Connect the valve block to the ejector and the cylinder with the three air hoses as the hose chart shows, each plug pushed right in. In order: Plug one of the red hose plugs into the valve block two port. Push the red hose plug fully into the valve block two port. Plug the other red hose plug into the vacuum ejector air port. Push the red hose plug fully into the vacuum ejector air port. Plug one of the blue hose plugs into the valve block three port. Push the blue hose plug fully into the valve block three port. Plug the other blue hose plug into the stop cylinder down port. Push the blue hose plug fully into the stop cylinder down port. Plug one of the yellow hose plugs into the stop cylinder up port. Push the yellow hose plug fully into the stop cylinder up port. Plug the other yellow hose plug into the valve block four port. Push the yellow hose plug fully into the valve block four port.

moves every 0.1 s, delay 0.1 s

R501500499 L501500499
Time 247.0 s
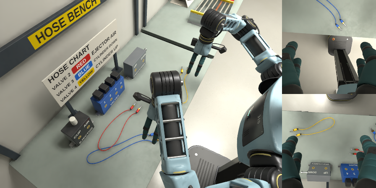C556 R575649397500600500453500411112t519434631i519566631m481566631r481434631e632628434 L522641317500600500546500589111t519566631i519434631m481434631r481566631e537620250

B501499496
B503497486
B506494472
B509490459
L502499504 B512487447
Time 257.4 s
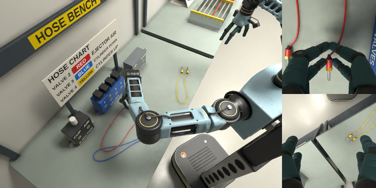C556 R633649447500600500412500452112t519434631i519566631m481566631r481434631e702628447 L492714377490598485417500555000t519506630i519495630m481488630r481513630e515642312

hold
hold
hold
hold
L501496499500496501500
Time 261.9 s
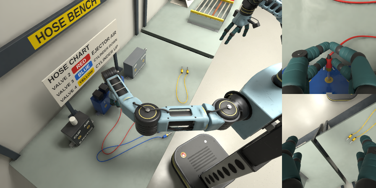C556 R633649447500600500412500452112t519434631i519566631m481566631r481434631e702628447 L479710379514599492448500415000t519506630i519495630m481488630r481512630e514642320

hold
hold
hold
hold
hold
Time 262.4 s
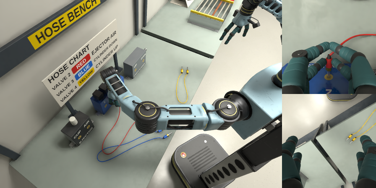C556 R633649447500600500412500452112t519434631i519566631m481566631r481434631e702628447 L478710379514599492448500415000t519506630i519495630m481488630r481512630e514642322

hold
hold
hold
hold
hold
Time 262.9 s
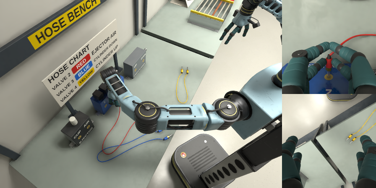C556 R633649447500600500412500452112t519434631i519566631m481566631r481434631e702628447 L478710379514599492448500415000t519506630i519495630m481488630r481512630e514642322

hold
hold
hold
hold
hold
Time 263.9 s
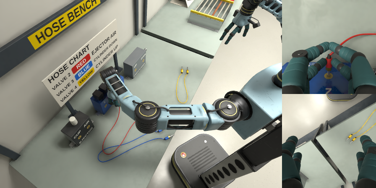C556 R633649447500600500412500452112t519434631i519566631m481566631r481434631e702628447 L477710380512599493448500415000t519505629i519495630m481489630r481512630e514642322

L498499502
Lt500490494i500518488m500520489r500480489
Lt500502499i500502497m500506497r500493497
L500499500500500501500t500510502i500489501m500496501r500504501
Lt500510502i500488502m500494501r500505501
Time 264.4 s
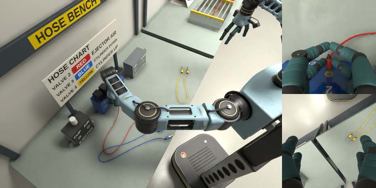C556 R633649447500600500412500452112t519434631i519566631m481566631r481434631e702628447 L476710380511599494448500415000t519509629i519494629m481487630r481513630e514642322

Lm500494501r500505501
hold
Lm500499500r500501500
hold
L503500498502500503500
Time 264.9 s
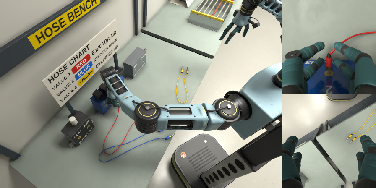C556 R633649447500600500412500452112t519434631i519566631m481566631r481434631e702628447 L476710381510599494448500415016t519516631i519484631m481483631r481517631e514642322

L504501497504500506500
L505502497505500508500
L505502497505500508500
L504501498
L503500499502500503500
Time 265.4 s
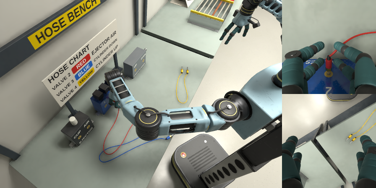C556 R633649447500600500412500452112t519434631i519566631m481566631r481434631e702628447 L477711380500600500448500415016t519516631i519484631m481483631r481517631e515642314

hold
hold
hold
hold
hold
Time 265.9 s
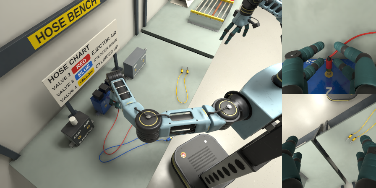C556 R633649447500600500412500452112t519434631i519566631m481566631r481434631e702628447 L477711380499600501448500415016t519516631i519484631m481483631r481517631e515642313

hold
hold
hold
hold
hold
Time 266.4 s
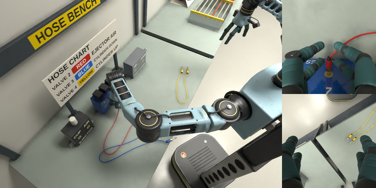C556 R633649447500600500412500452112t519434631i519566631m481566631r481434631e702628447 L477711380499600501448500415016t519516631i519484631m481483631r481517631e515642313

hold
Lt500495500i500505500m500505500r500495500
L501500500
Lt500495500i500505500m500505500r500495500
Lt500495500i500505500m500505500r500499500
Lt500495500i500505500m500500499r500500499
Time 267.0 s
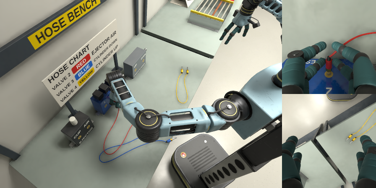C556 R633649447500600500412500452112t519434631i519566631m481566631r481434631e702628447 L477711380499600501448500415007t519511631i519488631m481486631r481514631e515642314

Lt500495500i500505500m500500499
L501499500t500495500i500505500
Lt500495497i500509496m500512496r500489496
L500499501t500486492i500522487m500525488r500476489
L499499501t500478485i500533475m500536477r500464478
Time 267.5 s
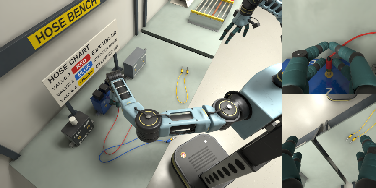C556 R633649447500600500412500452112t519434631i519566631m481566631r481434631e702628447 L477711380499600501448500415000t519506631i519494631m481488631r481513630e515642314

L497499502t500477484i500535472m500538473r500462474
L496499503
L495499504
L493499504
L492499505
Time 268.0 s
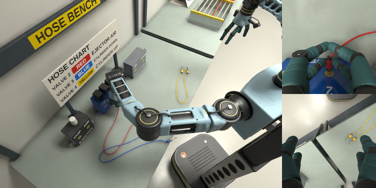C556 R634649447500600500412500452112t519434631i519566631m481566631r481434631e702628447 L477711381500600500448500415000t519504629i519495630m481489630r481512630e514642316

L491499505
L491500505
L492499505
L493499505
L494499504
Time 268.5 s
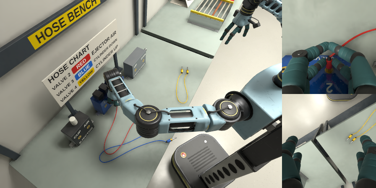C556 R634649447500600500412500452112t519434631i519566631m481566631r481434631e701628447 L474711382500600500448500415000t519504629i519495630m481489630r481512630e514643319

hold
hold
L494499504
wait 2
L497499502
L499499501t500479486i500534473m500537474
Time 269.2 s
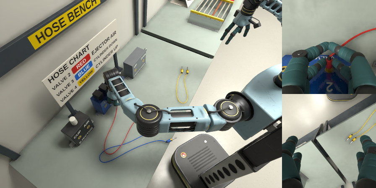C556 R634649447500600500412500452112t519434631i519566631m481566631r481434631e701628447 L474711382500600500448500415000t519504629i519495630m481489630r481512630e514643319

L500499500t500486491i500525482m500529483r500471483
L501499500t500502498i500504495m500509495r500490495
Lt500513502i500488501m500494501r500504501
Lt500513503i500486502m500492501r500506501
L501497500m500491501r500506501
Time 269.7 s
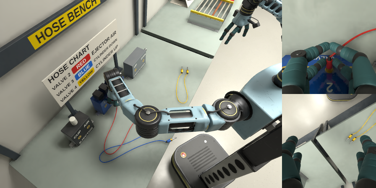C556 R633649448500600500412500452112t519434631i519566631m481566631r481434631e702628447 L474711382499600500448500415004t519511630i519491629m481487630r481515631e514642318

L502494499m500495500r500505500
L506489495t500501500m500498500r500502500
L511484492500501500500i500499500
L517478485500503500500m500501500r500499500
L520474477500507499500t500501500i500499500m500501500
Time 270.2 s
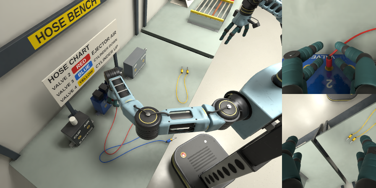C556 R633649447500600500412500452112t519434631i519566631m481566631r481434631e702628447 L476708381499600501447500415020t519518631i519482631m481481631r481520631e515642313

L516478465499518499500m500501500
L509486455499528498500m500499500
L502495449498536498500m500499500
L498501447498539498500
L495504447497541499500
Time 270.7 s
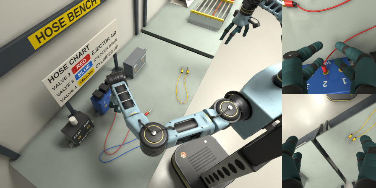C556 R633649447500600499412500452112t519434631i519566631m481566631r481434631e702628447 L480701363500600500421500438022t519519631i519481631m481481631r481519631e520642296

L494504448497542499500e517506471
L495504449497542499500e517508474
L495503450498541499500
L495503451498541500500
L495503451497541501500
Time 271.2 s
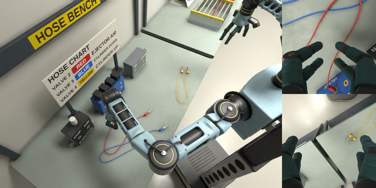C556 R633649447500600500412500452112t519434631i519566631m481566631r481434631e701628447 L477703341501600497400501497022t519519631i519481631m481481631r481519631e528645283

L495503452497541501500
L495503453497541501500e519504480
L496503454498541501500e519505481
L497504455498541501500e521505481
L498506458498539502500
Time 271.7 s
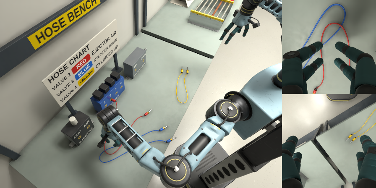C556 R633649447500600500412500452112t519434631i519566631m481566631r481434631e701628447 L474705320496600495418500557022t519519631i519481631m481481631r481519631e537646273

L498509462498537502500
L499517472499530501500
L500524482499523501500
L500525492500515501500
L500520497500509501500
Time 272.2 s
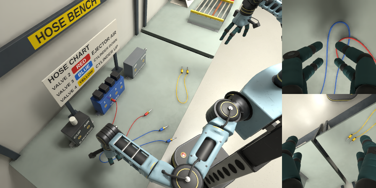C556 R633649447500600500412500452112t519434631i519566631m481566631r481434631e701628447 L473712307492600496453500588022t519519631i519481631m481480631r481519631e542646269

L501511500e499504501
L502504500
hold
hold
hold
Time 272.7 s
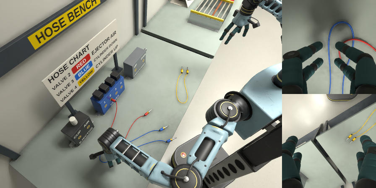C556 R633649447500600500412500452112t519434631i519566631m481566631r481434631e702628447 L473716306492600496458500591022t519519631i519481631m481480631r481519631e542647269

L501507500
L501514500500501501500
L501518500
L501517500
L501513500
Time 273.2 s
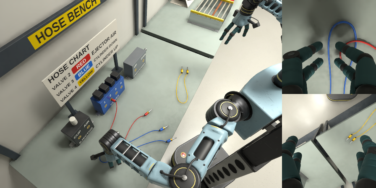C556 R633649447500600500412500452112t519434631i519566631m481566631r481434631e701628447 L473722307491600496459500591022t519519631i519481631m481480631r481519631e541647270

L502509499
hold
hold
hold
Lt500494500i500505500m500504501r500495500
hold
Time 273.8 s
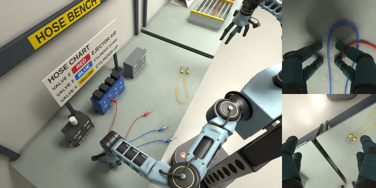C556 R633649447500600500412500452112t519434631i519566631m481566631r481434631e701628447 L473723307491600496459500591022t519519631i519481631m481481631r481519631e541647270

Lt500494500i500505500m500504500
Lt500494500i500505500m500505500r500495500
Lt500494500i500505500m500505500r500495500
Lt500494500i500505500m500505500
Lt500494500i500505500m500505500r500495500
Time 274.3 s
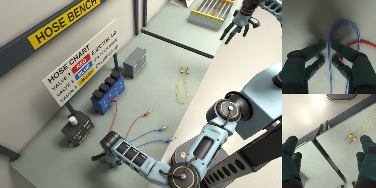C556 R633649447500600500412500452112t519434631i519566631m481566631r481434631e701628447 L473723306491600496459500591004t519509632i519488631m481485631r481512631e541647270

Li500505500m500505500r500495500
Li500505500m500505500r500495500
L499501498t500499499m500505500r500495500
L498501495499499501500i500504499m500505500r500497500
L495501491499498502500t500495499i500507499m500505500r500496500
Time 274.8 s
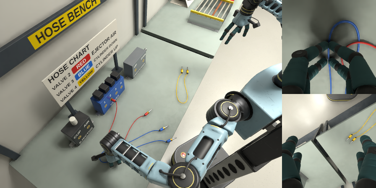C556 R633649448500600500412500452112t519434631i519566631m481566631r481434631e701628447 L473723306491600496459500591000t519506632i519492632m481491631r481505631e541647270

L493501486499497502500i500507499m500505500r500495500
L489501478499496503500t500494499i500507499m500505500e503502498
L485501471498495504500m500506500e502505499
L482501467498495504500m500507499
L481502466497494504500i500509497m500505498r500495498
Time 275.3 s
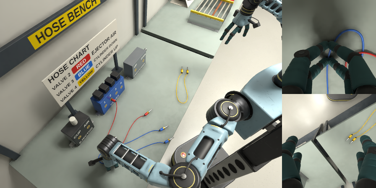C556 R634649448500600500412500452112t519434631i519566631m481566631r481434631e702628447 L468723299488599494454500589000t519505633i519493634m481493633r481505633e541648270

L481502466497494505500t500491496i500514494m500510495r500489495
L482502466497494505500t500488494i500519491m500514492r500484492
L481502465497494505500t500487494i500520490m500516492r500483492
L481502465496494505500t500487494r500483492e497503503
L481501465496494505500
